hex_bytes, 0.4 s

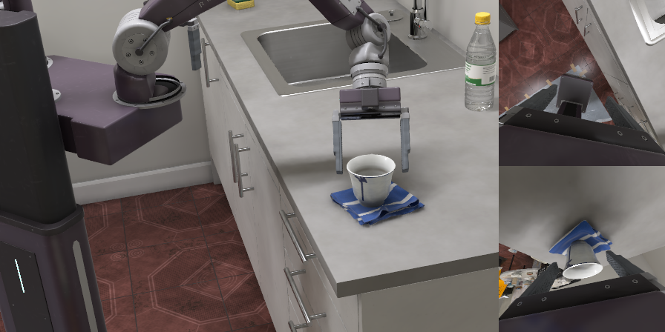R 164 719 1360, -7 75 -66, 99 -1 -11, 108. L -230 659 1847, 0 100 0, 83 0 -55, 110. Camera 787, -4 46 89, 100 9 0

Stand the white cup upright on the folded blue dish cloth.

727805541800800800048800800800800800800000
